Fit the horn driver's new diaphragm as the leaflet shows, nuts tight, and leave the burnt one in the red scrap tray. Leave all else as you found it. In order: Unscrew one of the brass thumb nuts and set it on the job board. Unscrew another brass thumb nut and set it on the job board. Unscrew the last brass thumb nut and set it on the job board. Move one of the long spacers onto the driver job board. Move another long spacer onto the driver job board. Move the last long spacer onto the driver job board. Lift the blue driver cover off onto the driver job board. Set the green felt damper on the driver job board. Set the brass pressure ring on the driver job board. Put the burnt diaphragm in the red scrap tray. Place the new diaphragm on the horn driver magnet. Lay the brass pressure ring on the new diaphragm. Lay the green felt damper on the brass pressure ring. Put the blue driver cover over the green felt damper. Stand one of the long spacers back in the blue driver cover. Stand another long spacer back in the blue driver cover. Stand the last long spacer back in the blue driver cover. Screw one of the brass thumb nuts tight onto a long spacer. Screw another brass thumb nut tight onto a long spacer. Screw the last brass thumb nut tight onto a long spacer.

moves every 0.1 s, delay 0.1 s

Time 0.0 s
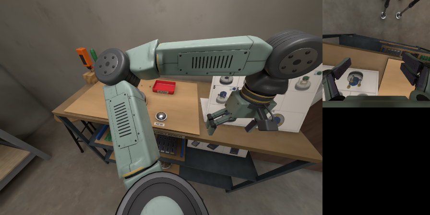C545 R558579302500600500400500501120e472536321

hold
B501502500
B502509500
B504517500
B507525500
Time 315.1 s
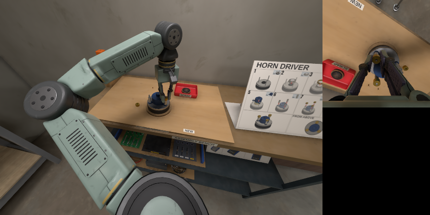C545 R506581350500600499405500470024e436548301

hold
R500493501
R500485501
R492484502501496500500
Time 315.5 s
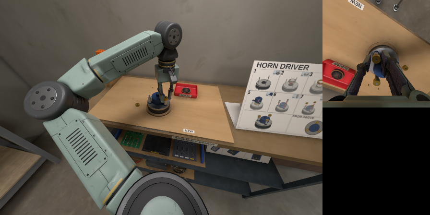C545 R506580350500600499405500470028e436548301

R482489505501490500500
R474493507500478500500
R470495509500465500500
R469497509500458500500
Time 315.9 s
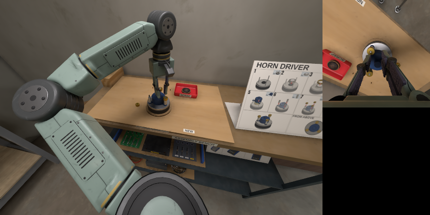C545 R498574352500600500415500448028e434544295

R469498508500457500505
R469499508500458500500
R469499509500458501500e497485481
R470500509500457501500
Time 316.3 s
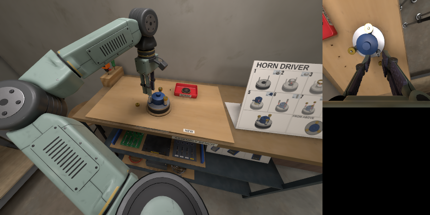C545 R486574355501600500456500410033e431540288

R471501508501458501500
R474507507501459500500e494504492
R478515506500460500500e493509496
R483523505500458501503e495504494
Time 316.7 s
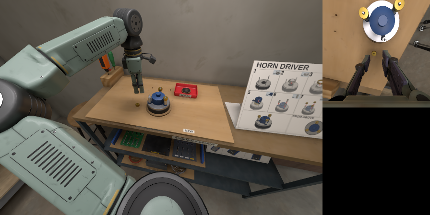C545 R472576359500600500527500404033e429538282

R490527503500459501500e493510497
R494530501500462500500e491516500
R496532501500467500496e493511498
R498526500500478500500
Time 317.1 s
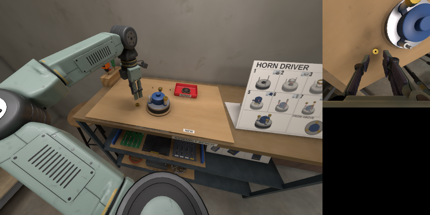C545 R467588360500600499577500436036e426543281

R500517500500492500500
R500510500501498500500
hold
hold
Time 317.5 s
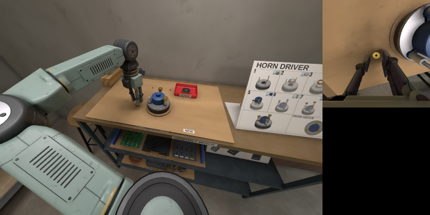C545 R467595360500600500585500447032e426544281

hold
hold
R500508500
R500516500499499500500
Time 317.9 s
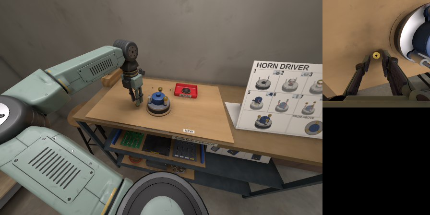C545 R467595360500600500585500447032e426544281

R500515500
R501510500500500500500
hold
R500501500
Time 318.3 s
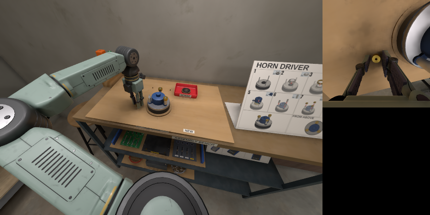C545 R467601360500600500585500447032e425547281

hold
R500500500500500500480
hold
hold
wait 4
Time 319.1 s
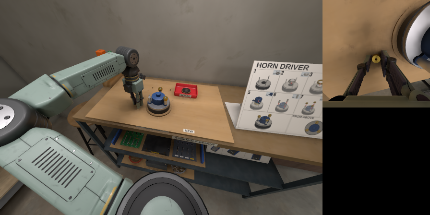C545 R467601360500600500585500448021e425547281

hold
hold
hold
hold
